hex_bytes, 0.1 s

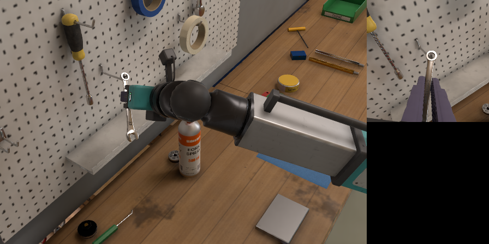R -136 592 779, -53 49 70, 85 38 37, 12. Camera 1890, -1 65 76, 100 2 0

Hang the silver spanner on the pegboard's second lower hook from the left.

7E180B83287389E824FFF
